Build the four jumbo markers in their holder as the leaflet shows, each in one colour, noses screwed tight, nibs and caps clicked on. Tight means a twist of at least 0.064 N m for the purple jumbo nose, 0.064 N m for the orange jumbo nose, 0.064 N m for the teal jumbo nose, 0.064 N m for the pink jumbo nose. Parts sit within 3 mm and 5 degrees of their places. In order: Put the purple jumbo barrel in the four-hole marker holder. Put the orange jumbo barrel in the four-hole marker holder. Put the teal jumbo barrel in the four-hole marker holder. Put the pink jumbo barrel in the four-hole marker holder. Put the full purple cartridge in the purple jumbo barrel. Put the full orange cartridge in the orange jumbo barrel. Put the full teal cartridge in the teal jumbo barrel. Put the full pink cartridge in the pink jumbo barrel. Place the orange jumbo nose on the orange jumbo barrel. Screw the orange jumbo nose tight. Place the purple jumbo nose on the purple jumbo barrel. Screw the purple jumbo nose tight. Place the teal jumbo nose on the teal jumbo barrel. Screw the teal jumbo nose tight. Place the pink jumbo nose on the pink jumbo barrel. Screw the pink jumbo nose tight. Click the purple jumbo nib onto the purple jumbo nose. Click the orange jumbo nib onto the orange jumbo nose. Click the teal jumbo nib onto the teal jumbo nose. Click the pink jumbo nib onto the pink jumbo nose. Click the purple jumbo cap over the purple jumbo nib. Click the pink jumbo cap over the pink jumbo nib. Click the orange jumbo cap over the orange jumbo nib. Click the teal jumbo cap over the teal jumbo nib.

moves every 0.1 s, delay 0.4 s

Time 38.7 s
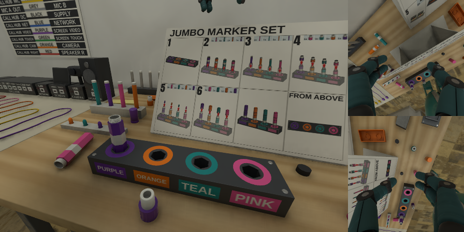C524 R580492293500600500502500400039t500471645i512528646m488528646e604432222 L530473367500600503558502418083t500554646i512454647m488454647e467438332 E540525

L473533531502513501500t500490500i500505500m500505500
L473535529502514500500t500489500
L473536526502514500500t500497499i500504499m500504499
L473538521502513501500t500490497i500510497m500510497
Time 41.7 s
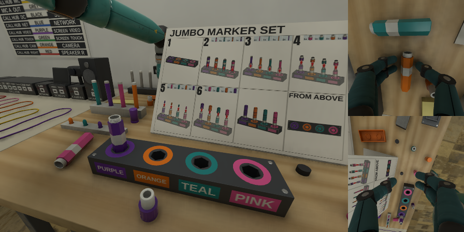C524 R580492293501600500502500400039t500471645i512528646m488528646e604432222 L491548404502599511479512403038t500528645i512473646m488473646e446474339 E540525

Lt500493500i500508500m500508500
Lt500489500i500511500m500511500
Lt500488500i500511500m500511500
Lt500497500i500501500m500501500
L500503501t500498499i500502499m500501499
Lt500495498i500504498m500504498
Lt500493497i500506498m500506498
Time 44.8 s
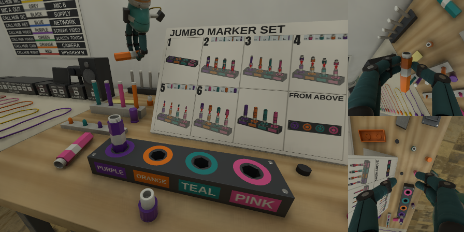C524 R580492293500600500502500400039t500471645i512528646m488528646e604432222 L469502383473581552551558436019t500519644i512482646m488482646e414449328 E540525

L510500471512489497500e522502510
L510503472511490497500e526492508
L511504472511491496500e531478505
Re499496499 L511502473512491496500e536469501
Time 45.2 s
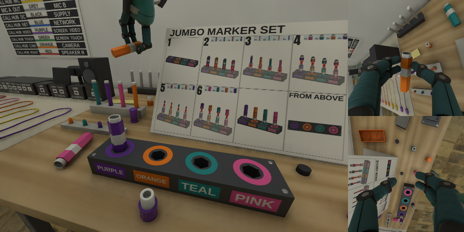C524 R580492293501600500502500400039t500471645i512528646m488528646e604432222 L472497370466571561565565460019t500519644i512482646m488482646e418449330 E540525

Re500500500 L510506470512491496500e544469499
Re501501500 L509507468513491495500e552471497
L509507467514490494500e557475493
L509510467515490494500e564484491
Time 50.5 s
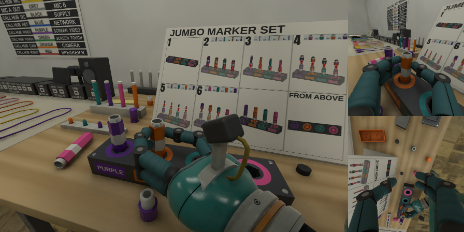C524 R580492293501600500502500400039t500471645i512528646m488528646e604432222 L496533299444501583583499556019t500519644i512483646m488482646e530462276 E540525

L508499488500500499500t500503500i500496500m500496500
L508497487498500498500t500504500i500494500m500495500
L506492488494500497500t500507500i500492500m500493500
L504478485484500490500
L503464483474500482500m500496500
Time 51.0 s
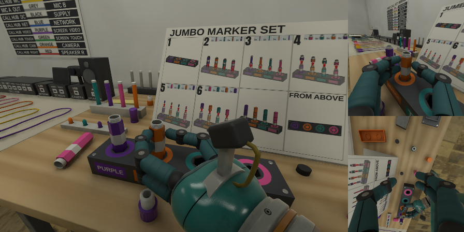C524 R580492293501600500502500400039t500471645i512528646m488528646e604432222 L497533297444501583583499556022t500521645i512481646m488481646e530462275 E540525

L500458490471500480500
L497459500472500482500t500501500e445419544
L497466511474500484500e433434549
L499473519477500485500
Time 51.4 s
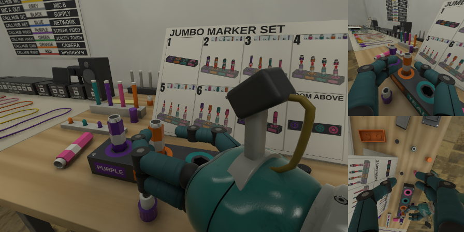C524 R580492293500600500502500400039t500471645i512528646m488528646e604432222 L500526290446521581583499556036t500527645i512473646m488474646e529452276 E540525

L499477524478499486500
L500480527478499486500
L502483529478500486500
L503485530479500486500
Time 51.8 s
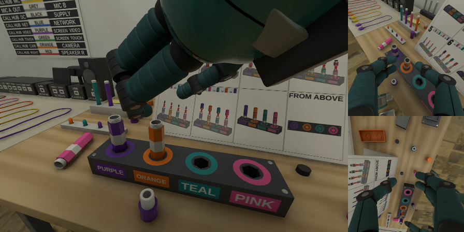C524 R580492293500600500502500400039t500471645i512528646m488528646e604432222 L499511292458565563583499555039t500528645i512473646m488473646e506418294 E540525

L502487532478499485500
L502490535476500484500
L501495532479500485500e437529509
L500499522486500490500e464517502
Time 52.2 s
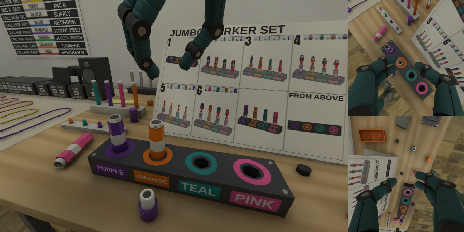C524 R580492293501600500502500400039t500471645i512528646m488528646e604432222 L500503303476590536583500556039t500528645i512473646m488473646e467411316 E540525

L501501510493500495500e484509501
L501502503497500498500
L500503501499500499500
hold
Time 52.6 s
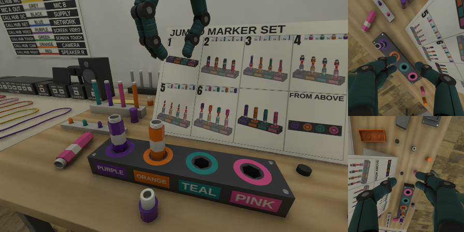C524 R580492293501600500502500400039t500471645i512528646m488528646e604432222 L501500316497600505582500557039t500528645i512473646m488473646e434423325 E540525

hold
hold
hold
B503502490
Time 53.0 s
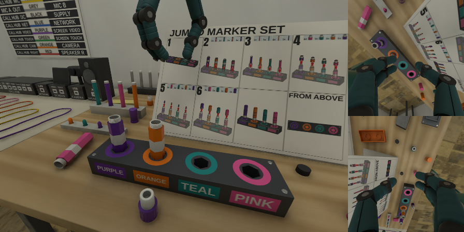C524 R580492293501600500502500400039t500471645i512528646m488528646e604432222 L502501317501600500583500556039t500528645i512473646m488473646e429426325 E540525

B510506473
B516509457
B520511449
B519510451
B514508464
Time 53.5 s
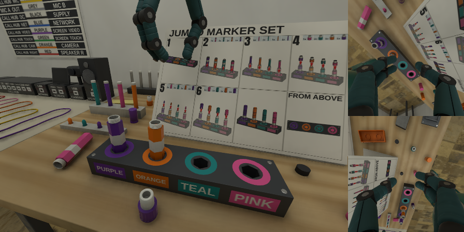C524 R580492293501600500502500400039t500471645i512528646m488528646e604432223 L502501317501600500583499556039t500528645i512473646m488473646e429426325 E540525

B506504482
hold
L499499498
hold
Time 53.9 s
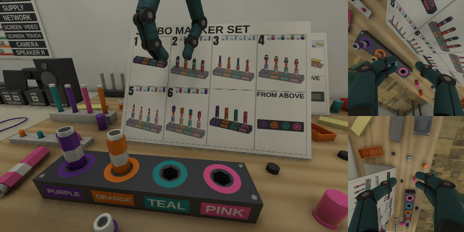C524 R580492293501600500502500400039t500471645i512528646m488528646e604432222 L502501317500600500583500556039t500528645i512473646m488473646e429426325 E540525

hold
hold
hold
hold
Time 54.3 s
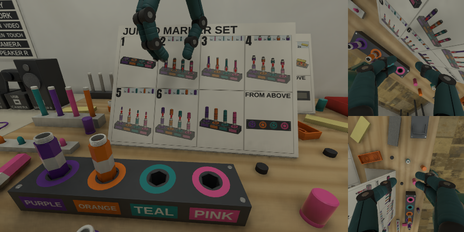C524 R580492293501600500502500400039t500471645i512528646m488528646e604432222 L502501317500600500583499556039t500528645i512473646m488473646e429426325 E540525

L499486501500502500500i500501500m500501500
L499471503500503501500t500496500i500503500m500503500
L498458507500504501500t500499500i500501500m500501500
L495453513500505501500t500501500i500499500m500499500
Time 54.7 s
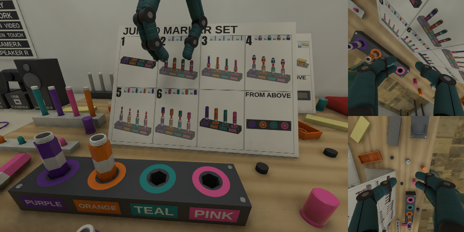C524 R580492293501600500502500400039t500471645i512528646m488528646e604432222 L502501317500600500583499556039t500528645i512473646m488473646e429426325 E540525

L491456523500506502500
L488463533500506502500e494496495
L486473542499506502500
L484484548500506502500
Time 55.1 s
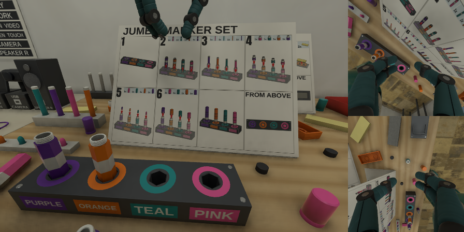C524 R580492293501600500502500400039t500471645i512528646m488528646e604432222 L501490319500600500585500553035t500526645i512474646m488474646e427424323 E540525

L481495550500506501500
L480504549500506501500
L482511548501506502500
L485515547501506502500e505505505
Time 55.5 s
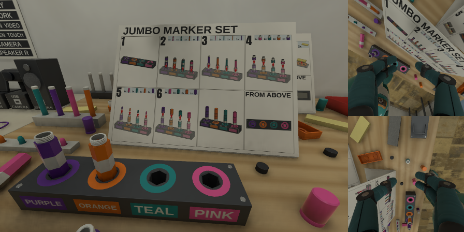C524 R580492293501600500502500400039t500471645i512528646m488528646e604432222 L496473332498600500589502545039t500529645i512473646m488473646e424423322 E540525

L485520546501506501500e507505506
L484525545501506501500e507508507
L484530543500506502500e510511509
L488532541500506501500e513510509
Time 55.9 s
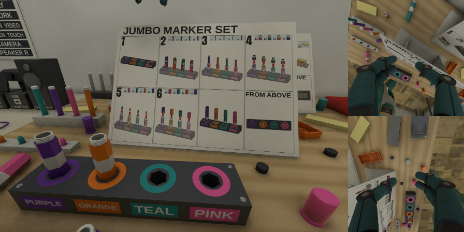C524 R580492293501600500502500400039t500471645i512528646m488528646e604432222 L488474354496600499593504537039t500529645i512473646m488473646e423427324 E540525

L490535538501506501500
L492539535501506501500
L492543532500506501500
L491546529500506501500
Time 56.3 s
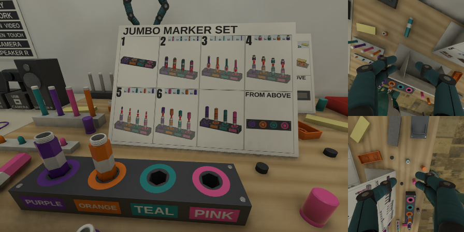C524 R580492293501600500502500400039t500471645i512528646m488528646e604432222 L480484374494600499596506528039t500529645i512473646m488473646e427431327 E540525

L492549524500506501500
L493551520501506501500
L495552514501506501500
L498550508500506501500
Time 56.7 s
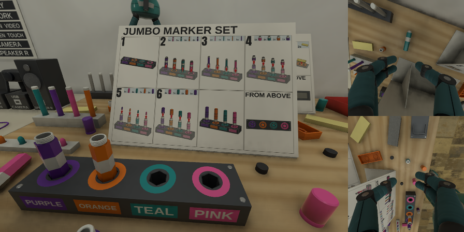C524 R580492293501600500502500400039t500471645i512528646m488528646e604432222 L476501389492600499598508519039t500529645i512473646m488473646e434438332 E540525

L500542504500505501500
L500531502500503501500
L500520501
L500511500
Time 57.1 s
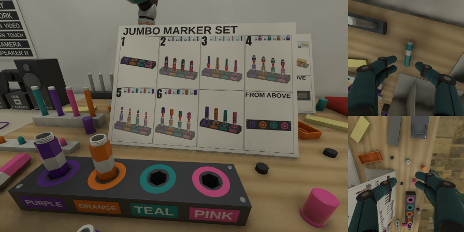C524 R580492293501600500502500400039t500471645i512528646m488528646e604432222 L473523398490599499599510510039t500529645i512473646m488473646e440449336 E540525

L500505500
L500502500500501500500
hold
hold
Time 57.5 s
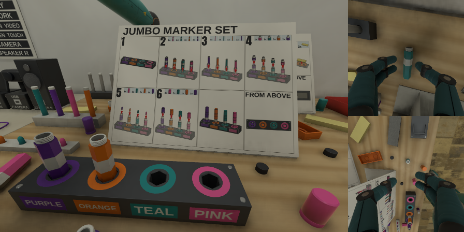C524 R580492293501600500502500400039t500471645i512528646m488528646e604432222 L472538399489599499599511505039t500529645i512473646m488473646e444457338 E540525

hold
L501507501e505501500
L502516502501501500500
L502519501
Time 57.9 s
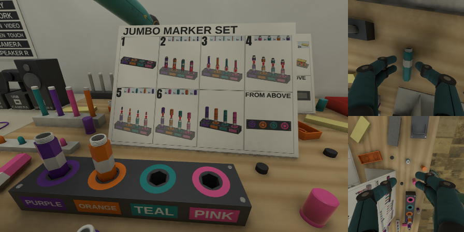C524 R580492293501600500502500400039t500471645i512528646m488528646e604432222 L473539399489599499599511504039t500529645i512473646m488473646e444458338 E540525

L501517500
L500512500
L500508501
hold
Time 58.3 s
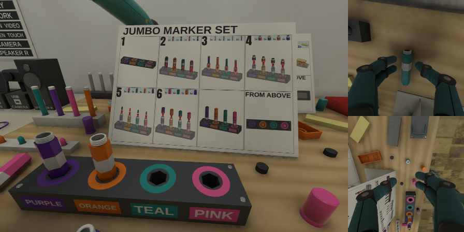C524 R580492293501600500502500400039t500471645i512528646m488528646e604432222 L473544400488599500599512503039t500529645i512473646m488473646e446459338 E540525

L499503500t500501501
hold
hold
Lt500501501
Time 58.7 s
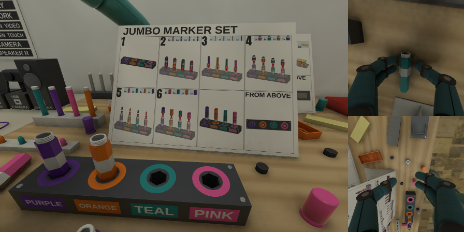C524 R580492293501600500502500400039t500471645i512528646m488528646e604432222 L473548400489599500599511503038t500527644i512473646m488473646e447462339 E540525

Lt500502502
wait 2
Lt500497501i500504500m500504500
Lt500488500i500511500m500511500
Lt500487500i500511500m500511500
Lt500493499i500511500m500511500
Li500501500m500501500
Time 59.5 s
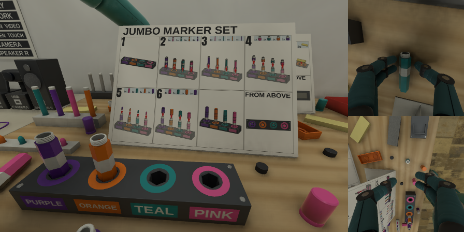C524 R580492293501600500502500400039t500471645i512528646m488528646e604432223 L473548400490599500599510503037t500527646i512473646m488473646e447462339 E540525

Lt500495498i500502499m500502499
Lt500490497i500503498m500504498
Lt500489497i500505498m500506498
L499501500t500492497i500506497m500507497
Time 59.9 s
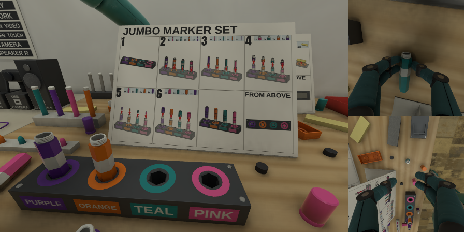C524 R580492293500600500502500400039t500471645i512528646m488528646e604432222 L474548400490599500599510503021t500519646i512481647m488481647e447462339 E540525

L499496500i500508497m500508497
L499488500
L500474501i500507498
L501462501
